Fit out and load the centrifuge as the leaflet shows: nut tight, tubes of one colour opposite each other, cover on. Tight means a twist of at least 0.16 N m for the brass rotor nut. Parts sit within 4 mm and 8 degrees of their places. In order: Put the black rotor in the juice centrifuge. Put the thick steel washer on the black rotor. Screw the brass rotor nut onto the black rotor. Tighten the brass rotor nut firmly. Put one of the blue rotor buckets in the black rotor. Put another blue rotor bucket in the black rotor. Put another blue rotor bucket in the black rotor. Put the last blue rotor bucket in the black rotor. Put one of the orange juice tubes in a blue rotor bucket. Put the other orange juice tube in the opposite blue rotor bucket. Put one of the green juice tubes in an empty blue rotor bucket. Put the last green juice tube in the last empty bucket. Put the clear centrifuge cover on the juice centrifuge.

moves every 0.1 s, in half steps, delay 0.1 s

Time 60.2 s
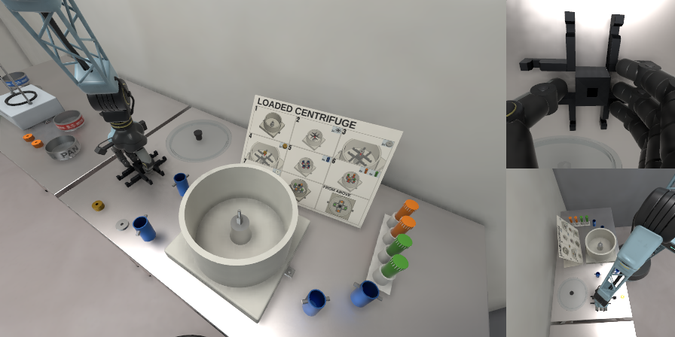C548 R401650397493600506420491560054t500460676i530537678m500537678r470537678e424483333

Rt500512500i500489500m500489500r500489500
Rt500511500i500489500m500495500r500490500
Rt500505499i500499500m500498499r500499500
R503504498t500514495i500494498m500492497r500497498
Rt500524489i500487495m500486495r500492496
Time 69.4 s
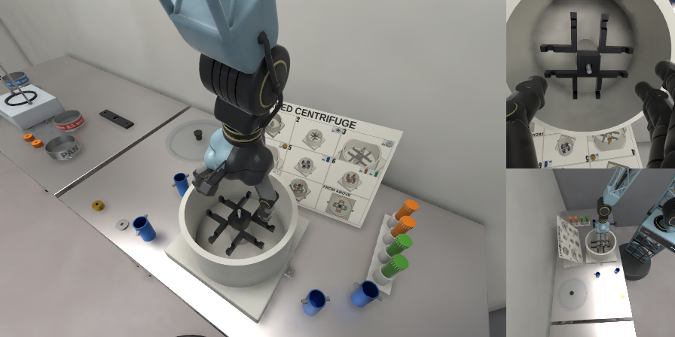C548 R493600326494600507417491555126t500425681i530596675m500575682r470598674e468435265

Rt500486495i500518487r500514490
Rt500492497i500512491r500508494
Rt500495498i500509493r500507494
R491492502500502500500t500502500m500497500
R474480505500504500500t500507500i500501499m500493500
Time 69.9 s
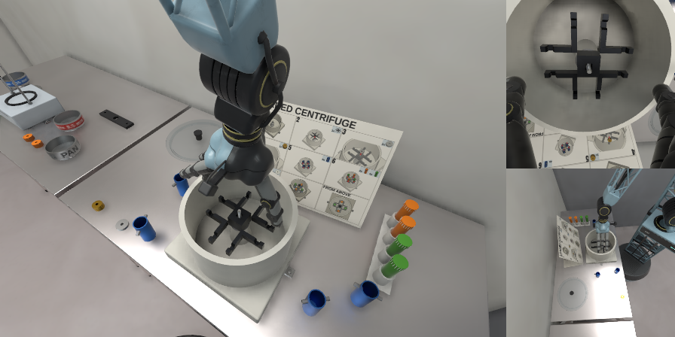C548 R493600326494600507417491555152t500408676i530624657m500590678r470623658e468435265

R443476510499508498500t500510500m500490500r500501499
R412486515499512498500t500511500m500490500
R393500519499516498500t500510499m500490499
R390508519497520500500t500508500m500489500
R393510517496522498500t500507500m500489500
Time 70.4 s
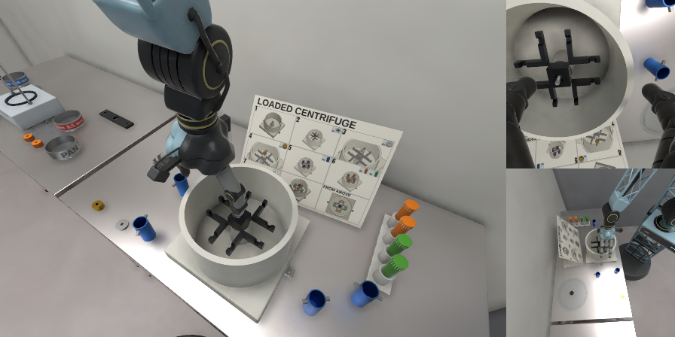C548 R475597329496600506423493563129t500422676i530625657m500574678r470624657e458432264

R399512515497522500500t500506500m500489500
R403514514497522500500t500507500m500489500
R408516513497522500500t500507499m500489500
R405520515497522500500t500508499m500489500e472510530
R403524517497524500500t500508499m500488500e484514536
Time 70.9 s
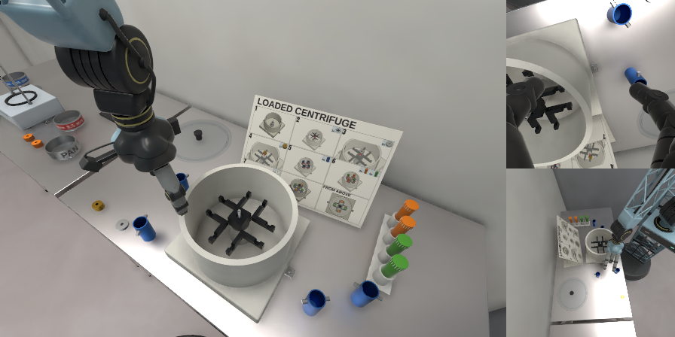C548 R450601333498600504437496578103t500431676i530625657m500558678r470624657e446432270

R399530517497526500500t500509500m500488497e487518547
R397538519497524500500t500509500m500488492e483524557
R400544516497520500500t500509500m500489487e472528563
R409550512498518501500t500509500m500490485
R415562513498518501500t500509500m500496493
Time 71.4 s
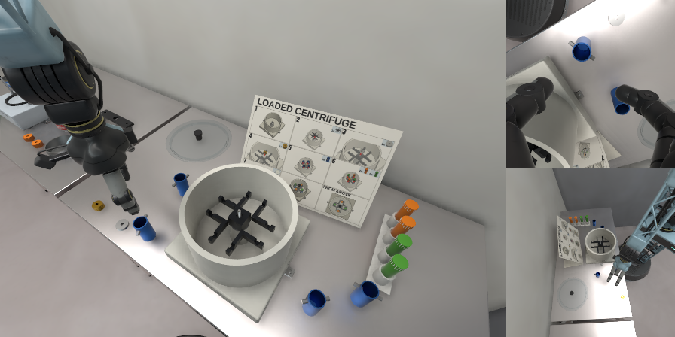C548 R425610337500600501454499589073t500443676i530625657m500539668r470624657e440438283

R416576514498516501500t500510496m500496494
R428588513500512500500t500511491
R443594510500508500500t500512486
R461596504t500511485
R474592505501502502500t500509495i500499501m500495499r500499501
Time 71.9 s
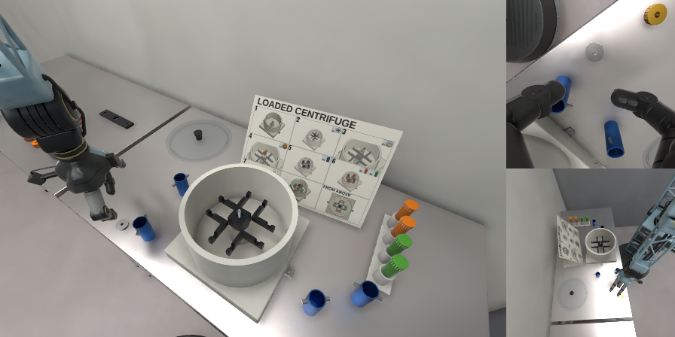C548 R407631340500600499465501594050t500459666i530625657m500533660r470624657e424451304

R487572499t500507503i500494505m500486495r500495504
R496548498t500496503i500500499m500500501r500501500
R500522500t500499496i500501499m500504501
R500508500m500508503
hold
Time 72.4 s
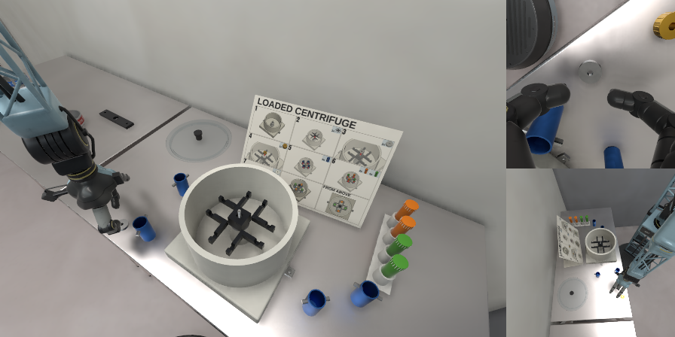C548 R404645341500600499465500594043t500464661i530624657m500530660r470625657e416463316

hold
R500502500
R499520498
R496538498
R496548498
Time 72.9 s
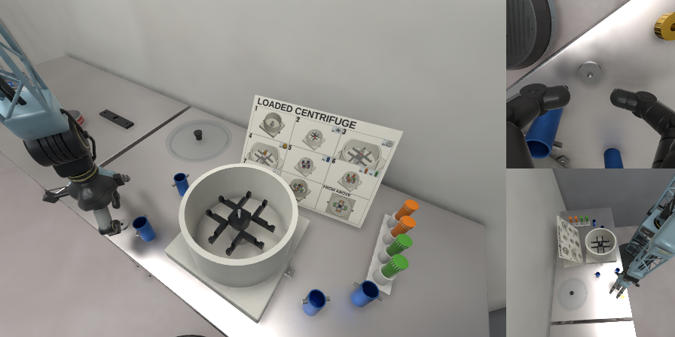C548 R404647340500600500465500594044t500465658i530625657m500533660r470625657e415464317

R496546498
R498538497502500499500
R497528500
R497518500
R500512500
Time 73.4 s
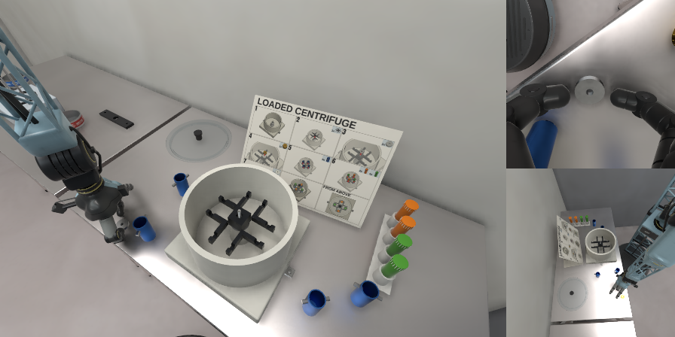C548 R403657340500600500465500594044t500465658i530625657m500533660r470625657e409473323

R502508499
hold
hold
Rm500498500
Rt500503500m500495500
hold
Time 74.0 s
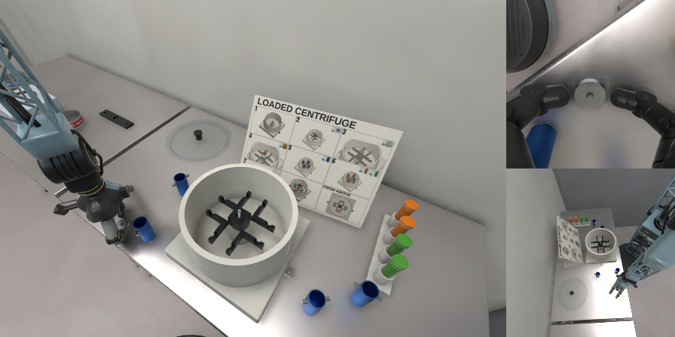C548 R403658340500600500465500594044t500465658i530625657m500532660r470625657e408474324

Rt500504500m500495500
Rt500506500m500495500
Rm500495500
Rt500504500m500495500
Rt500499499m500499499
Rt500501499i500497503m500496498r500496503
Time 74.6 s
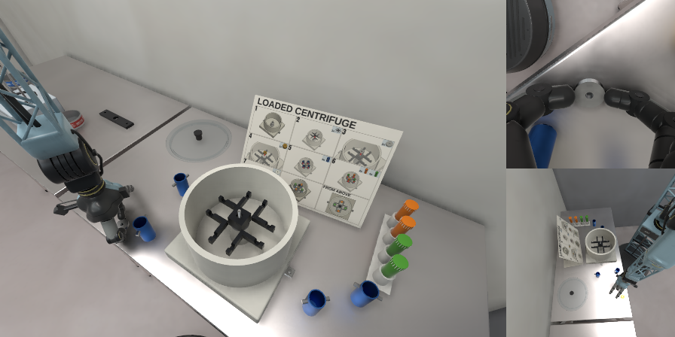C548 R403658340500600500465500594031t500471658i530625657m500525661r470625657e408474324

Rt500503498i500493506m500493497r500493506
Rm500494497r500493506
Rt500505499i500492506m500493498r500492506
Rt500504499i500492506m500495499r500492506
Ri500492506m500496499r500492506
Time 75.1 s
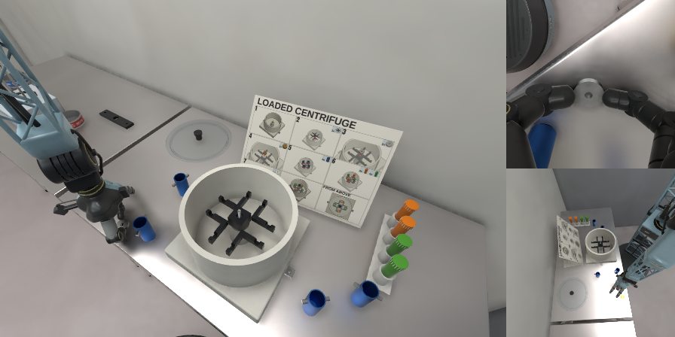C548 R403658340500600500465500594029t500471658i530618663m500523659r470617663e408474324

R500502500t500503499i500492506r500492505
R500498500i500493505r500492505
R500492497
R500484497t500504499m500495499r500493504
R500478497i500496503r500493504
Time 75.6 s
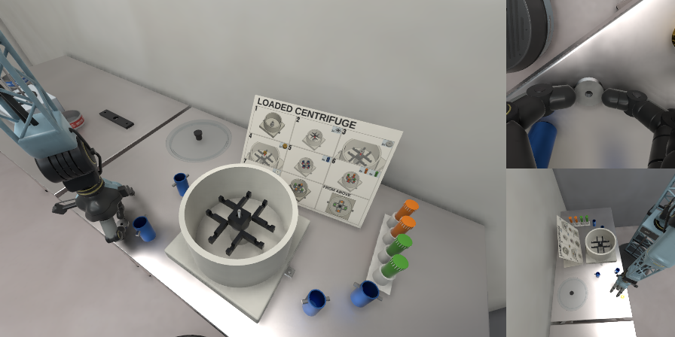C548 R403657340500600501465499594028t500471658i530610668m500523659r470609668e409473323

R500468500t500505498i500495503m500493498r500493504
R500462500t500505498i500495503r500493504
R500458500m500492497r500493504
R500460500i500496502r500494503
R500474500
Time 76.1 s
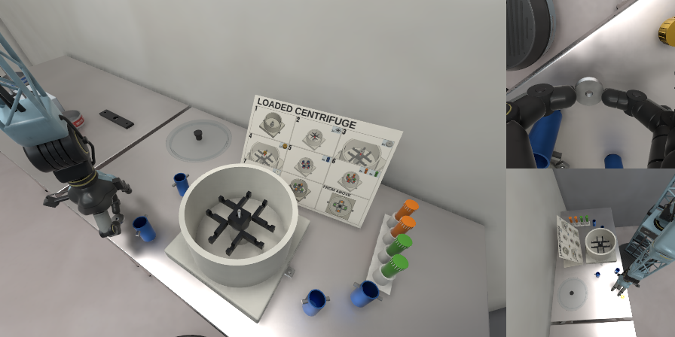C548 R403648340500600500465500594027t500472658i530604672m500523660r470599674e411466318

Ri500496502r500497501
Ri500496502r500498501
R498500501
Ri500496502
R500486500
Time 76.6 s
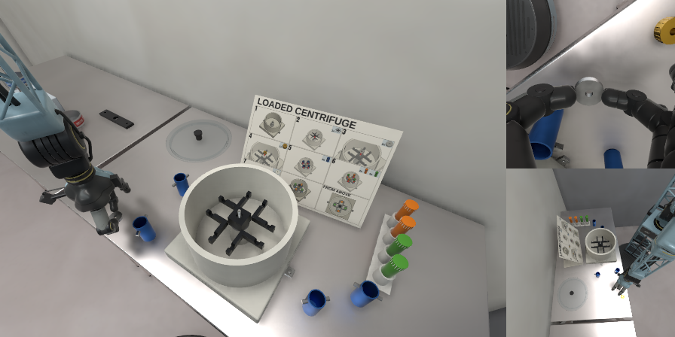C548 R403646340500600500465500594027t500472658i530599675m500523661r470595676e413464316

R504464499
R516432498
R535404494
R557394493
R579400489
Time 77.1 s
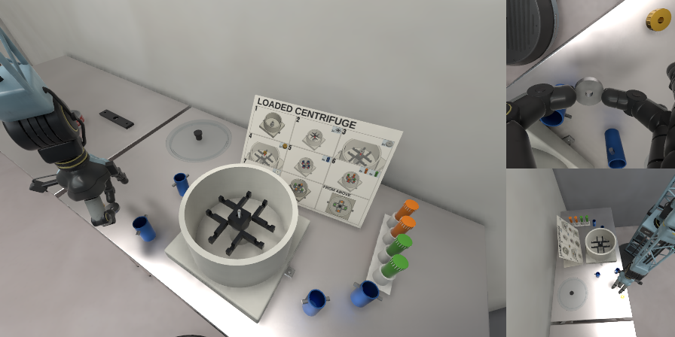C548 R407631339500600501465499594027t500472658i530597676m500523661r470595676e419454307

R595414487e578440418
R608426488e560450423
R615436485e549458429
R621446483e545466437
R627456481e549474444
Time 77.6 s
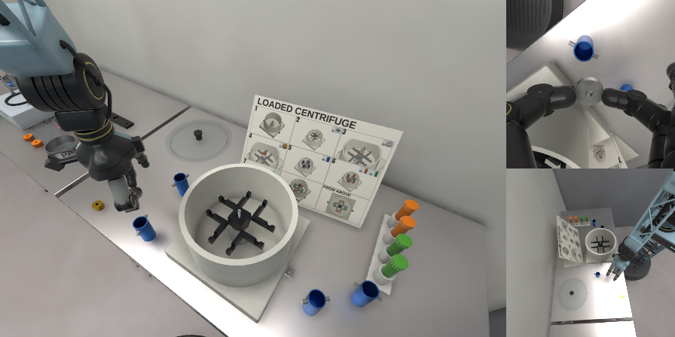C548 R433611336500600501465499594027t500472658i530597676m500522661r470595676e437439286

R631464483e553482454
R634470483e553488461
R635472485
R633476482
R632482480
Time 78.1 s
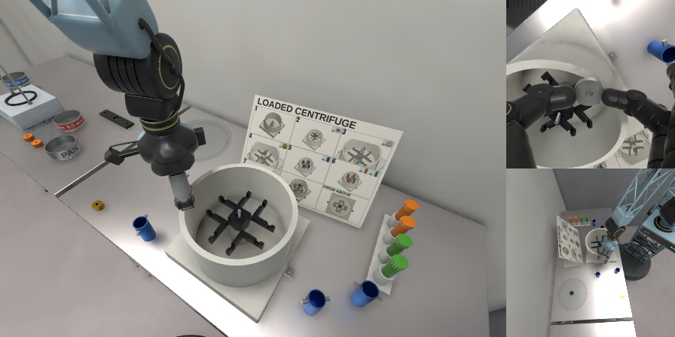C548 R466602331500600500465499594027t500472658i530597676m500522661r470595676e450434274

R624490483
R604504486
R576520492
R541532495
R514534499
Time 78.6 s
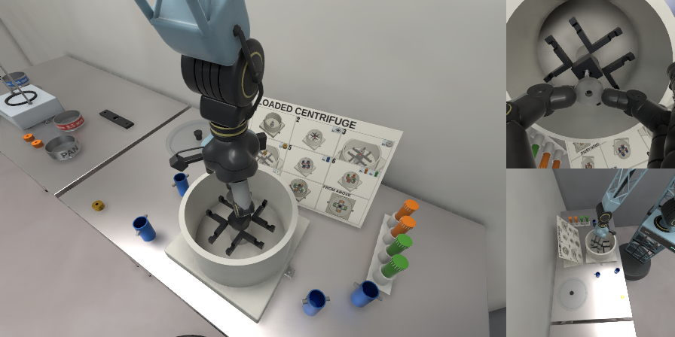C548 R492603327500600500465500594027t500472658i530597676m500522661r470595676e462436272

R500528500
R497518500
R499508498500500500500
hold
hold
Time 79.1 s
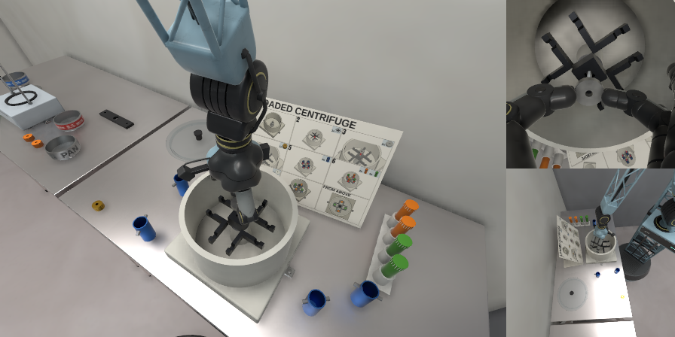C548 R493608327500600500465500594027t500472658i530597676m500522661r470595676e466438277

R500514500
R500526500
R500530500
R500522500
R499516498
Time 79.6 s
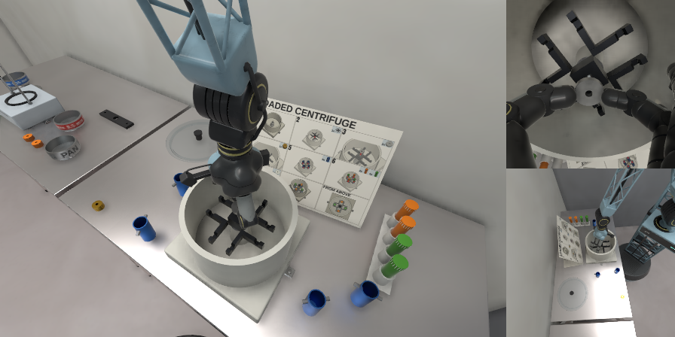C548 R493613327500600500465500594027t500472658i530597676m500522661r470595676e468440280

R500514500
R500516500
R500520500
R500522500
R500520500t500504498i500499500m500494497
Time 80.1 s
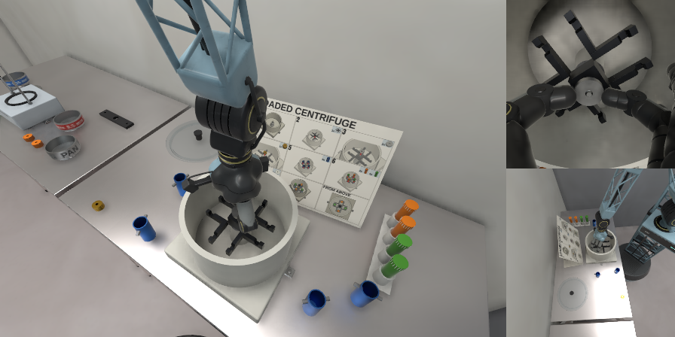C548 R493617327500600500465500594027t500472658i530597676m500522661r470595676e470443283

R499512498t500501499m500498499
Rt500499500i500501500m500501500
Ri500501500
R500500500t500498500m500502500
Rt500499500i500509495m500503500r500510495
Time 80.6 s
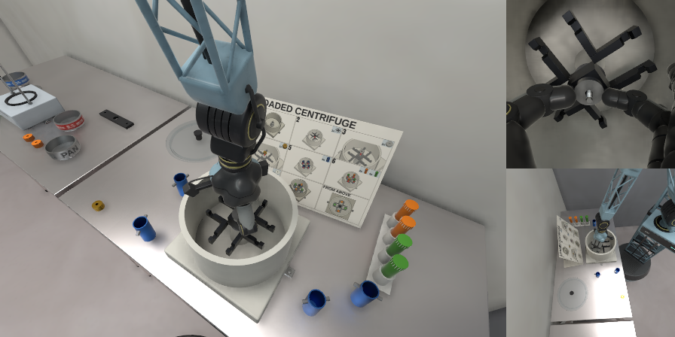C548 R493620327500600500465500594028t500471658i530597676m500523661r470595676e471445286

R500498500t500501500i500515491r500517491
R500484500i500520487r500517490
R500464500i500518487r500516489
R500434503i500515489r500516488
R499414506i500516488r500516488
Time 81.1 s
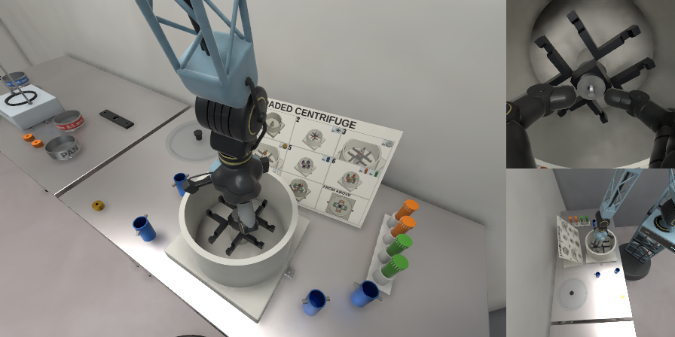C548 R493615326500600499465501594031t500472658i530608669m500526661r470609668e470443283

R498414507i500516488
R498432507i500516487r500512490
R500464500i500504496r500503498
hold
R500500500i500498501
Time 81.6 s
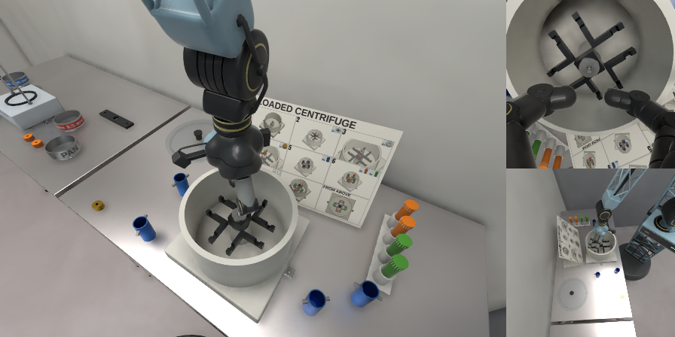C548 R493600327500600500465500594030t500472658i530625656m500526661r470625656e462435270

hold
hold
Rt500498503i500499501m500502502r500498501
Rt500486512i500491507m500516512r500491507
Rt500463520i500479515m500540519r500480514
Rt500447517i500474517m500550516r500472517
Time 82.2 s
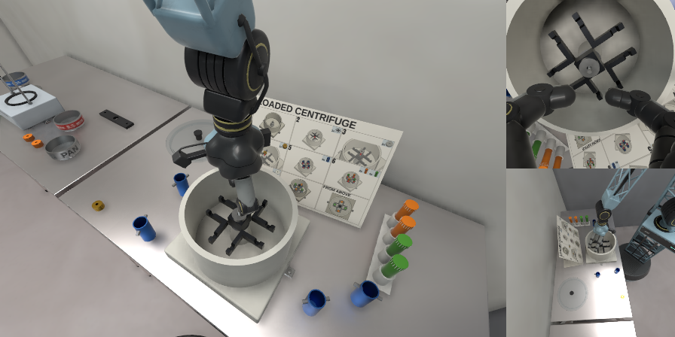C548 R493600327500600500465500594037t500469662i530622658m500529664r470621660e462435270

Rt500449507i500475515m500544506r500474514
Rt500468499m500525500
Rt500483496m500514498
Rm500508499
Rm500505499
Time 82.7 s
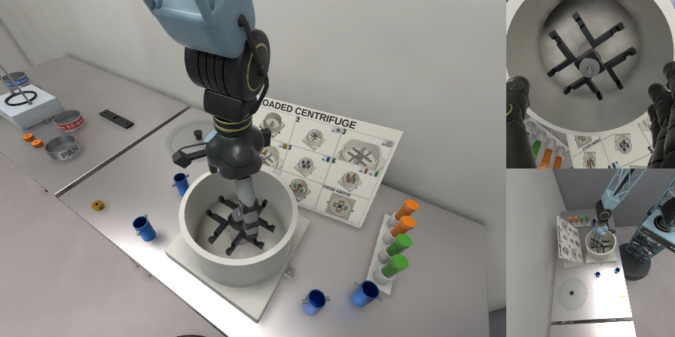C548 R493600327500600500465500594152t500411677i530592678m500586679r470591677e462435270

R491490502t500502499i500496500m500497499r500495500
R475472506t500506500i500492500m500491500r500491501
R443468514500498500500t500510500i500490500m500489500r500489501
R405484523500496500500t500510500i500490500m500490500r500490500
R378508530500494500500t500510500i500490500m500490500r500489500
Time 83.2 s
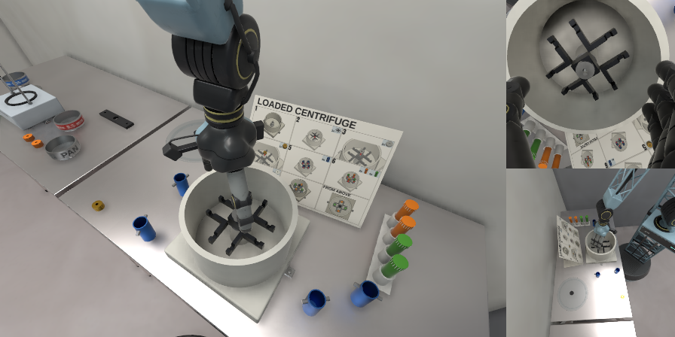C548 R488595328500600500465500594144t500414676i530583678m500582679r470582678e458433267

R366522534500494500500t500508500i500489500m500490500r500489500
R365528532500492500500t500507500i500490500m500490500r500489500
R365532532501492502500t500506500i500489500m500490500r500489500
R365534532501492502500t500507500i500489500m500490500r500489500
R366534534501492502500t500508500i500489500m500490500r500489500
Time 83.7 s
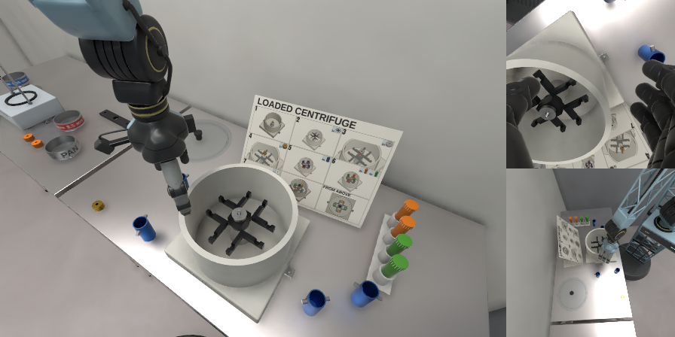C548 R455600336501600500460500592117t500426676i530568679m500566679r470566678e447434274

R368532533501492502500t500509500i500489500m500489500r500489500
R368534533501492502500t500509500i500489500m500489500r500489500
R369536532501492502500t500509500i500489500m500489500r500488500
R369540532501492502500t500510500i500489500m500489500r500488500
R371546530501492502500t500510500i500488500m500489500r500488500
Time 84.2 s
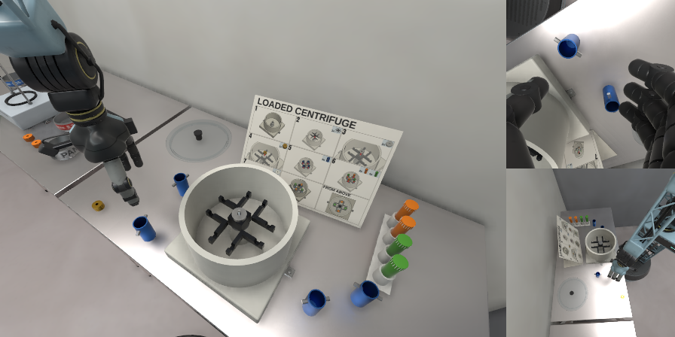C548 R421609345501600500454500589091t500437676i530551678m500551679r470549678e432440288

R374552528501492502500t500510500i500488500m500488500r500488500
R379562527501492502500t500510500i500488500m500488500r500495500
R386574527501494502500t500510500i500494500m500494500r500495500
R402584522501496502500t500511499i500495499m500495499r500496499
R427588519501496502500t500512499
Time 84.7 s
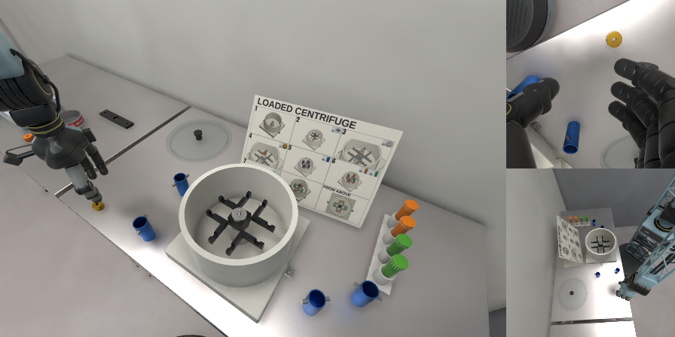C548 R390624353501600500448500585061t500450677i530535679m500535679r470536678e413452304

R455578513t500512500i500498500r500498500
R479562505t500506499i500495500m500495500r500496500
R493538500t500501500i500499500m500499500r500500501
R499516498t500501500
Rt500503500i500502500m500502500r500501500
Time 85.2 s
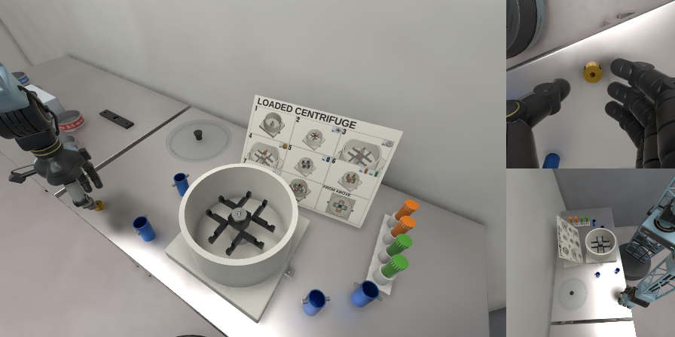C548 R379642355500600500447501585045t500463676i530531678m500531678r470531678e401466315

Rt500503500
hold
R501504502
R501524502
R501544502
